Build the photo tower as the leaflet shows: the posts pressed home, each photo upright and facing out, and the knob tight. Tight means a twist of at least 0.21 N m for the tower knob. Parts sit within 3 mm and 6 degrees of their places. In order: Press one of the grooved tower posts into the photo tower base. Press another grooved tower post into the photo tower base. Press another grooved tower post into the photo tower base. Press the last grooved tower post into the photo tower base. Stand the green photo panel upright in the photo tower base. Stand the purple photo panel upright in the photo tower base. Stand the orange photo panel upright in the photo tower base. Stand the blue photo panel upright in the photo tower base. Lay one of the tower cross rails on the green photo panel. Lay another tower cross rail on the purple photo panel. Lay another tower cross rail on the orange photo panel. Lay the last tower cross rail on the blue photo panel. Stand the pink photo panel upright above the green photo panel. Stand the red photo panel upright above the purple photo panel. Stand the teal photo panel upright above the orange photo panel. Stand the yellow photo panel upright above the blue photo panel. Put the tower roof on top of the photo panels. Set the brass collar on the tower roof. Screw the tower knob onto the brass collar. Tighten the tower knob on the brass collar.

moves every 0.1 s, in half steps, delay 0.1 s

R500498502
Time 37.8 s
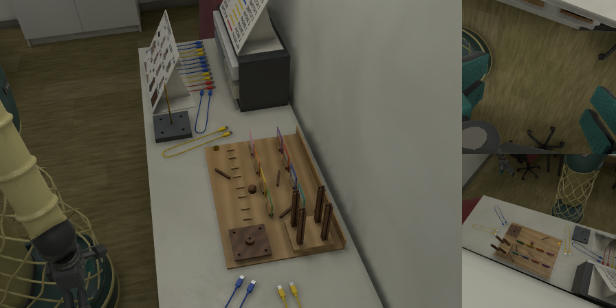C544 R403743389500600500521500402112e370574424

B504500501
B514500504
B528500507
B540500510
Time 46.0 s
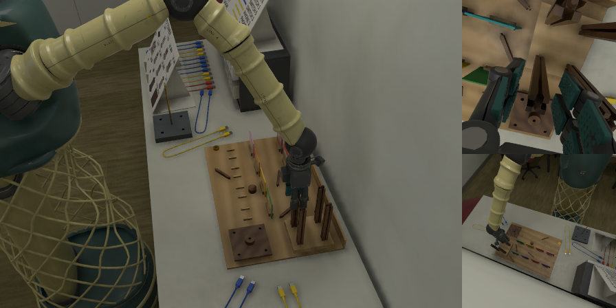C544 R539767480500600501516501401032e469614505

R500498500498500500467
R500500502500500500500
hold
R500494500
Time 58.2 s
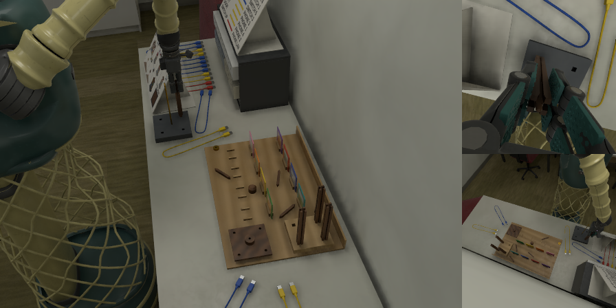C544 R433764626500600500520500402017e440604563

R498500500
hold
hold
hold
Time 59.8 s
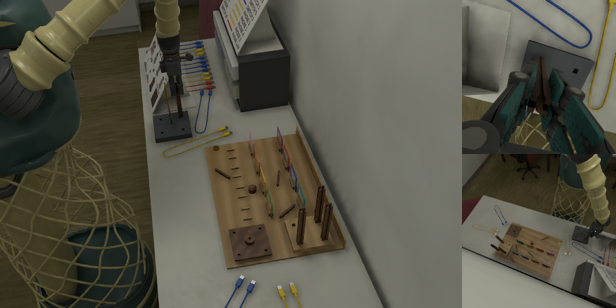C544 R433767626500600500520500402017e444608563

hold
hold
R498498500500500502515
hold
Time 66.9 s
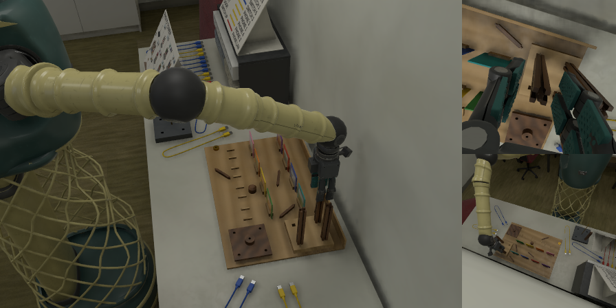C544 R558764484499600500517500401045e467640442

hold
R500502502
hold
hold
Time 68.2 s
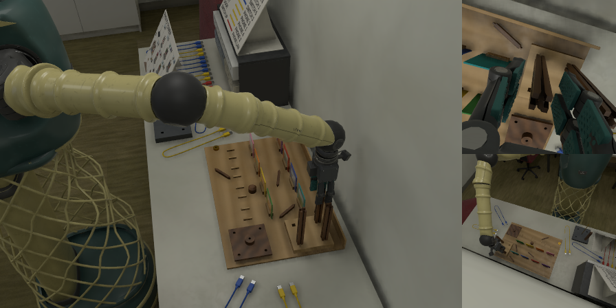C544 R558766484499600500517500401042e467641442

R500500502500500498478
hold
R500500502500500500500
R500496502
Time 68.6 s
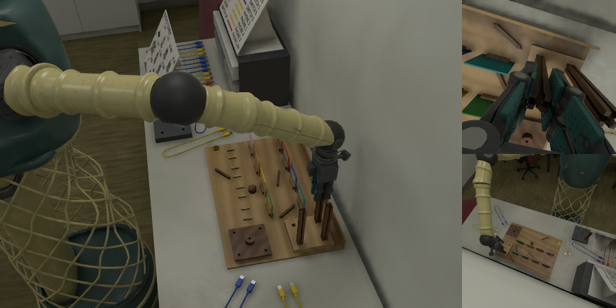C544 R558766484500600500517500401017e467641442

R500488502
R498478502
R498468502
R498466500
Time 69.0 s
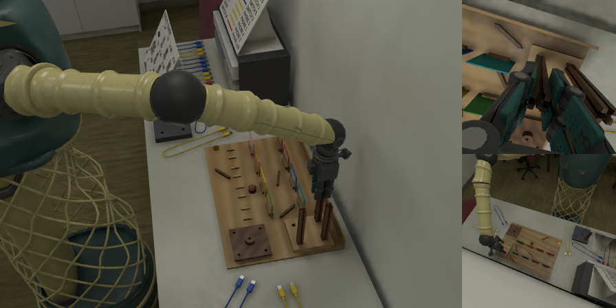C544 R558763484500600500517500401017e466638442

R498472500
R498484500
hold
hold
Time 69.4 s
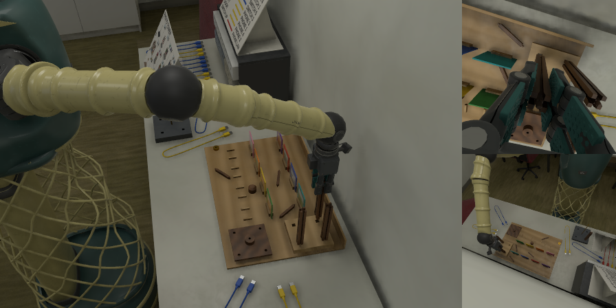C544 R558758484500600500517500401017e465636441

hold
hold
R500486502
R501472504
R499460504e492484492
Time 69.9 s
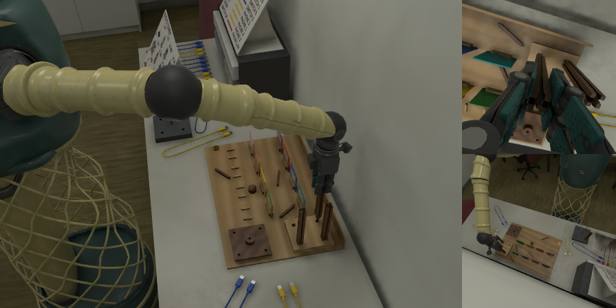C544 R558756484500600500517500401017e465634441

R495452505e488480489
R487446511e484468490
R474446525e483460494
R454454547e482456496
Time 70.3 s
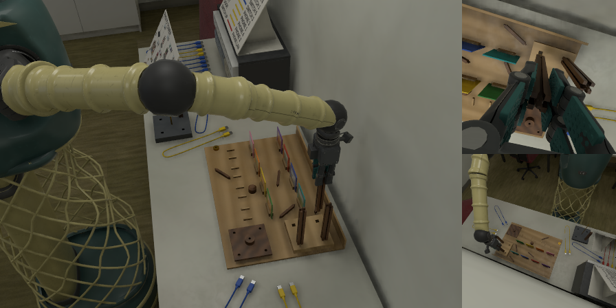C544 R557748485500600500517500401017e463630439

R435464567e483454502
R425476575e486456509
R423486575e489462512
R423490577e492464517
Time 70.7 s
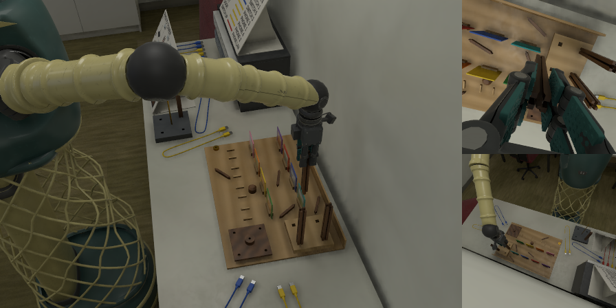C544 R542739500500600500517500401017e458618440

R427490578502498502500e495464523
R426492580e498466528
R426492580e499468533
R425490577e497468532
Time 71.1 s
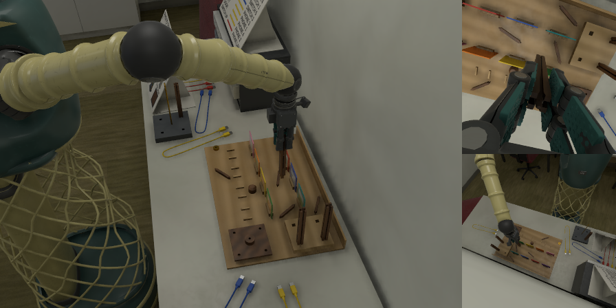C544 R526738516500600500518500402017e457610446

R424488573e496468534
R424490573e497468538
R425492575e500470545
R427490578e501472549
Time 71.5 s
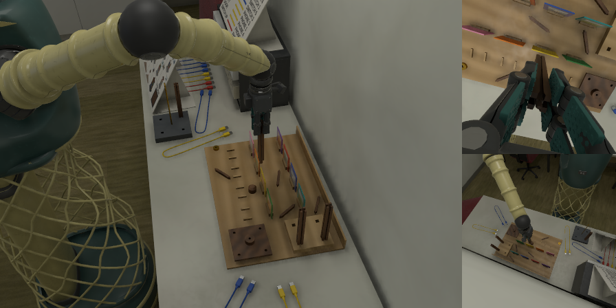C544 R509736532500600500518500402017e457603455

R426488580500498500500e500470553
R424488581e499470559
R420490580e498470563
R421490578e496472563
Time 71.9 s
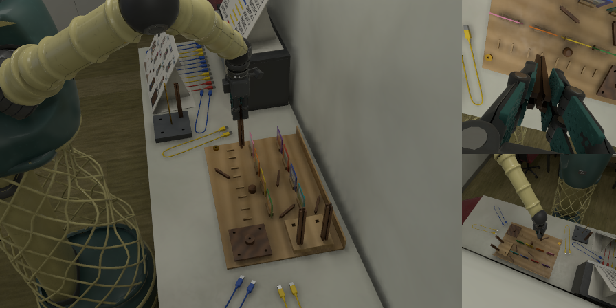C544 R495734547500600500519500402017e456597465

R423492575e496476563
R426492573
R426492573502498502500
R425490575e490480570
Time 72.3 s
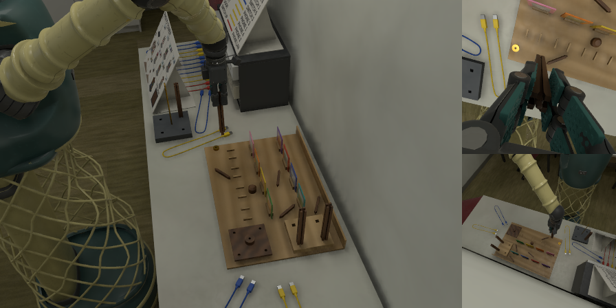C544 R476732566500600500519500402017e454589484

R427488578e490482570
R424488579e487482575
R422488581e484482580
R421490578e480484578
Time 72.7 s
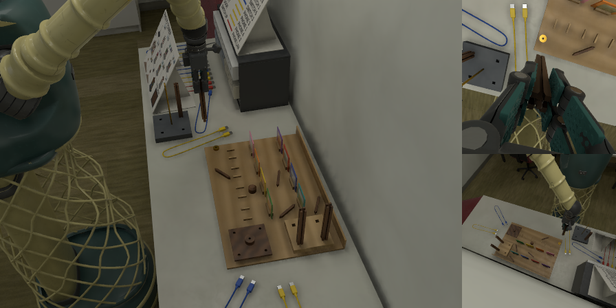C544 R459730583500600500519500402017e451585502

R422494572e479486575
R428502566e481492574
R438512558e485500573
R453532545e492512570
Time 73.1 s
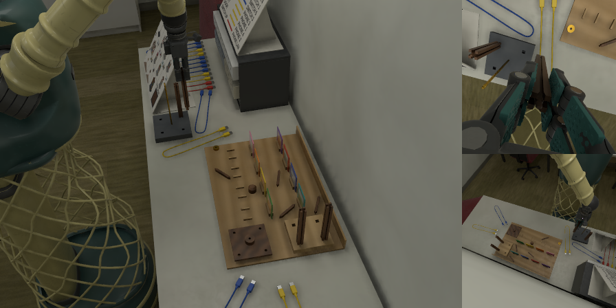C544 R444729596500600500519500402017e447583515

R468552534502498500500e499522567
R481568518e504532564
R490578510e506536563
R495582503e506540563
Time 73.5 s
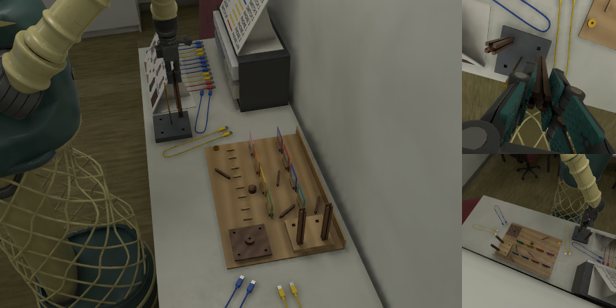C544 R436741604499600500520500402017e446589534

R498576502e505538559
R500558500
R500536500
R500516500
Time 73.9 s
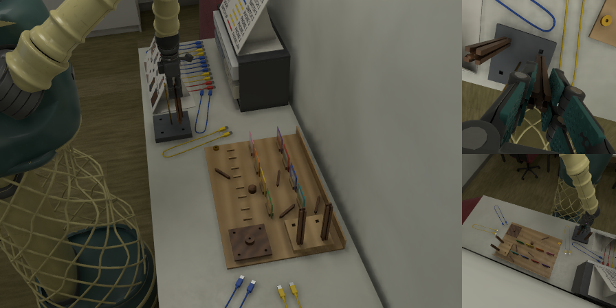C544 R436756605499600500520501402017e447596543

hold
hold
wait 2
R500500498
hold
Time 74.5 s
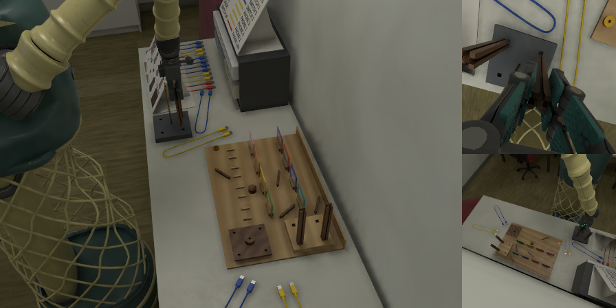C544 R436758605499600501520501402017e447596544

hold
hold
R506508501
R510518502500502500500
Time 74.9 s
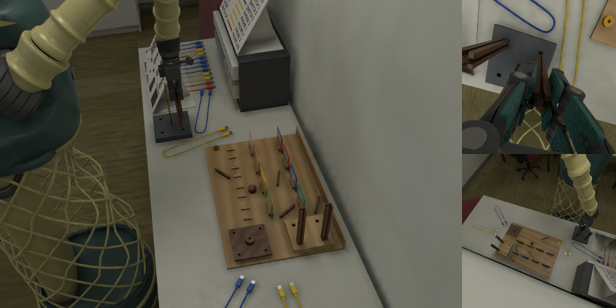C544 R436758604499600501520501402017e447596544

R508522502
R504518501
R500514500
R500512500
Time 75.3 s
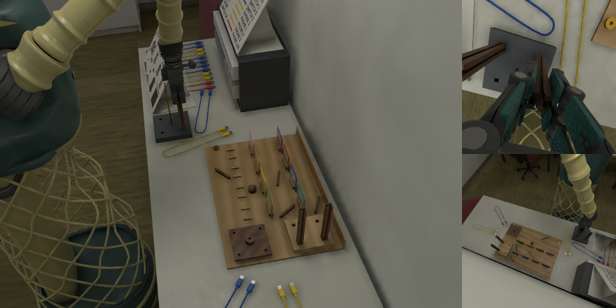C544 R437762605499600501519501402017e448599546

hold
hold
R500500500
hold
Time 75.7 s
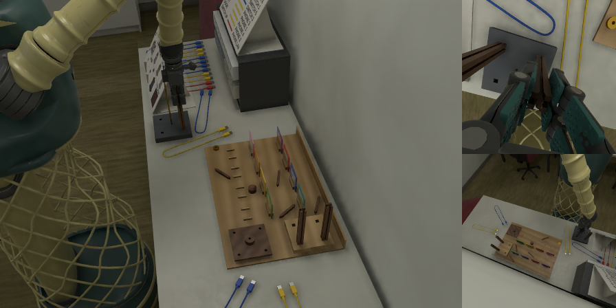C544 R437764605499600501519501402017e448600547

R500502500
R502506500
R502510500
R502514500e503510507
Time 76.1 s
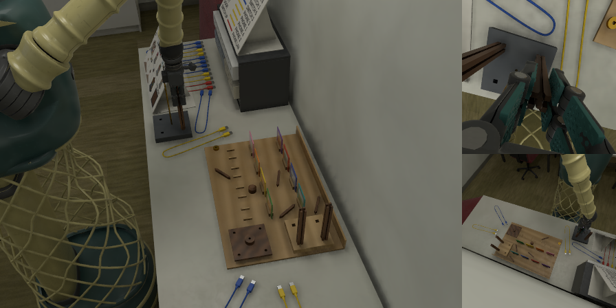C544 R438764605499600500519501402017e448601548

R502514500e502512509
R500514500e497508514
R500514500e496506516
R500514500e497508514
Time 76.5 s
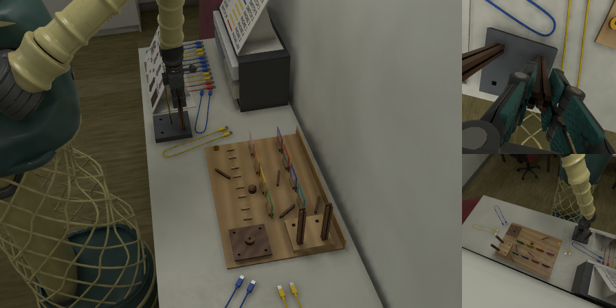C544 R437766605499600501520501402017e449603549

Re498508510
hold
hold
R502510500
R502506500
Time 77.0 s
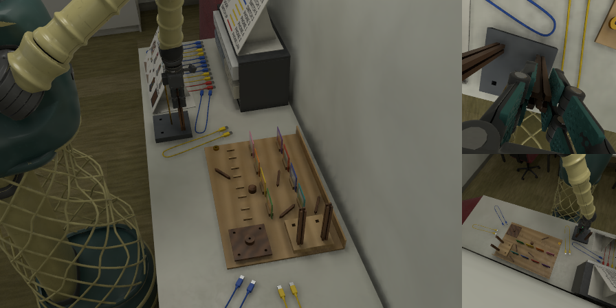C544 R437766604499600501520501402017e449603549

R504500501
R504496501
hold
hold
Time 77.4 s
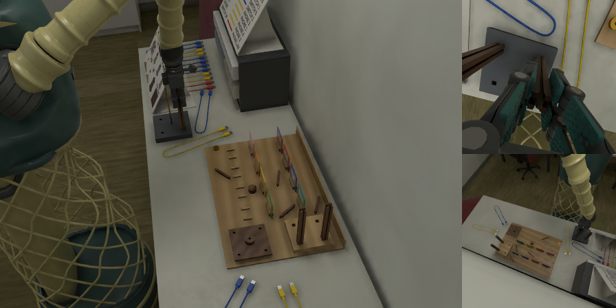C544 R438766605499600501520501402017e449603549

R502496502500500500515
hold
hold
hold
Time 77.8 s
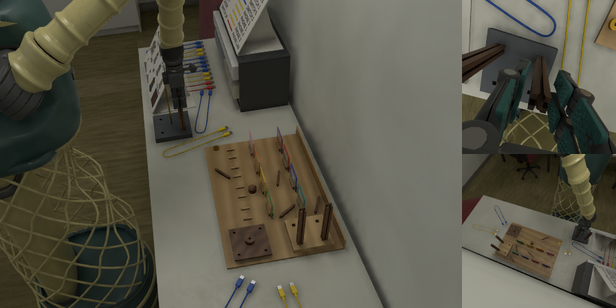C544 R438766605499600501520501402032e449602548

R500492500
R500480498
R500458500
R500434502
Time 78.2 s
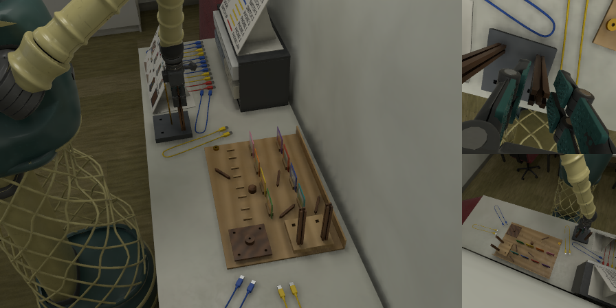C544 R438761605499600501520501402032e449599545

R501414504e497454440
R499402504e498456430
R502406500498500500513e493456433
R503420495498498502500
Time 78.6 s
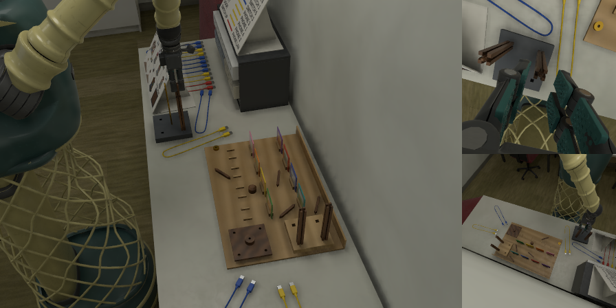C544 R438741605500600500520500402035e447589532

R510436482500494502500
R522448466500488500500
R536464449500482500500e517494418
R548480433500478500500e528508406
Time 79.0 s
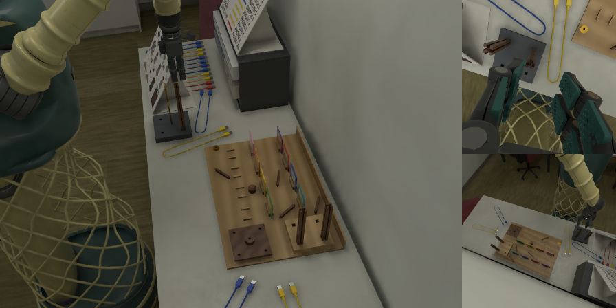C544 R442730600500600500526500404045e447584521

R557494421500476502500e527516401
R562500418500474500500e523518399
R563500414498474500500e519522398
R561500413498474500500e515522399
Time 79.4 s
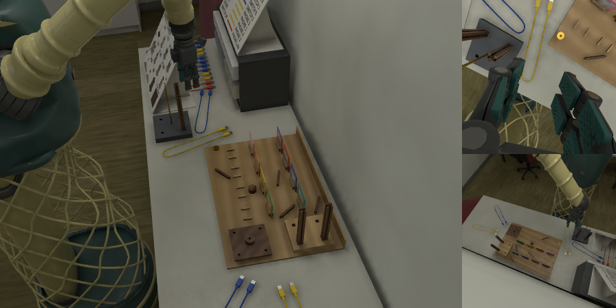C544 R455729583499600501544501410045e452587499

R563502412498474500500e511524400
R567504413500474500500e506526401
R568504411498474500500e502528400
R564500410498474498500e496528401
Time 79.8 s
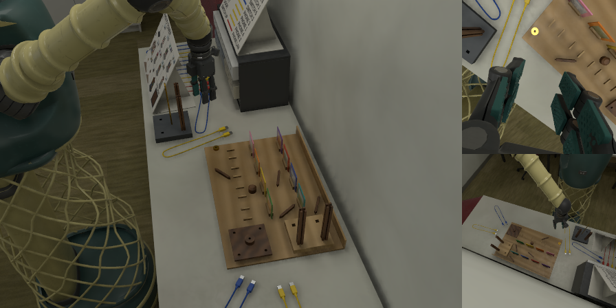C544 R471729561499600500563501422045e455594470

R560500409498474498500e491528404
R557502411498474500500e488530409
R557504412498474500500e486530417
R559506419500474498500e486530425
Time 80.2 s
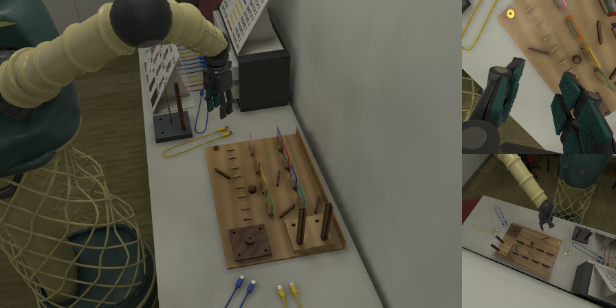C544 R482730543499600500576501435045e454600453

R559504419500474498500e485532429
R556504414498474500500e483534430
R561504413498474500500e480534434
R565504414498474500500e483534441
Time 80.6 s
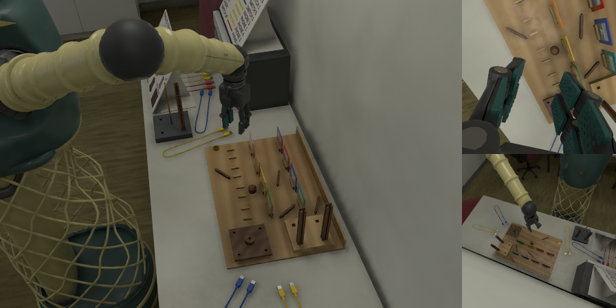C544 R497731523499600500589501454045e449609432

R566504417498474498500e483534447
R564502418498474498500e483532451
R562500418498472500500e484532455
R559500419500472500500e487530460
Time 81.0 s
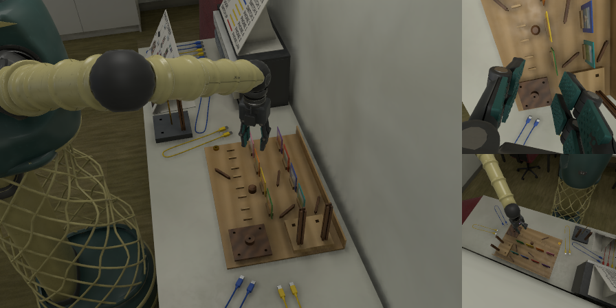C544 R512731504499600500596501473045e446617421

R560504417500474498500e488530464
R564506416498474498500e489530469
R565504414498474500500e492530473
R565502414498474500500e495528478
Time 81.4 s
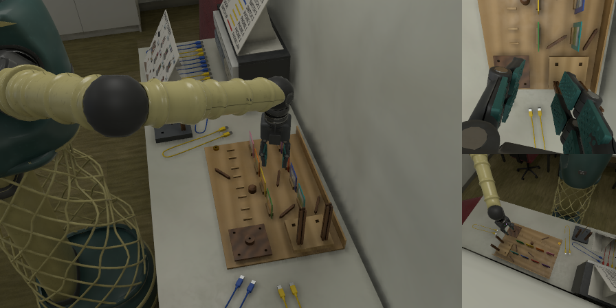C544 R526733485499600500600501493045e443624413

R562502416498474498500e496526483
R557506423498476498500e499524487
R546518435498478498500e506526493
R535534453498482500500
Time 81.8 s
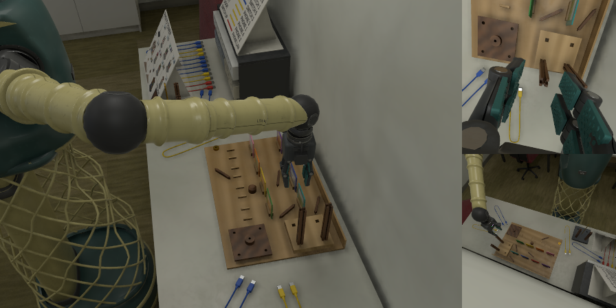C544 R538735468499600500599501512045e443630410

R523550470500488500500
R511558486500494498500
R503552495498496498500
R498540502
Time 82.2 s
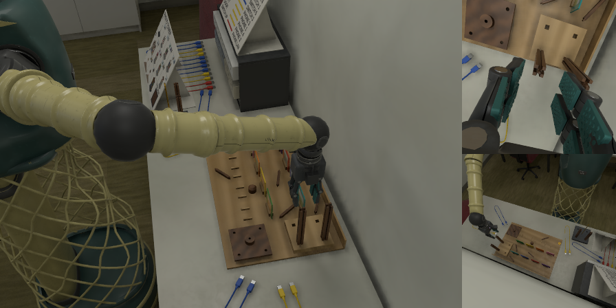C544 R542747463499600500598501518045e447635412

R497522503
R497510503
R498500502e497506495
hold
